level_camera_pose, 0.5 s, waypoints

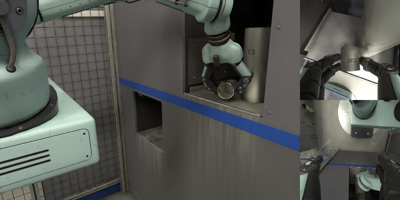R 59 -197 424, 0 100 0, -51 0 86, 152, tips 0 -92 177, 15 90 178, -15 90 178. L 245 178 724, 30 87 39, 79 0 -61, 47, tips 0 35 176, 15 -34 178, -15 -34 177. Camera 559, -1 28 96, 100 5 0
R515451356500600500449500586152t500500500i500500500m500500500 L561545431530587539579500439047t500500500i500500500m500500500

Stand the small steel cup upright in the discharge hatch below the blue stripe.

L526541433541580545538530412032t500483495i500515497m500513497
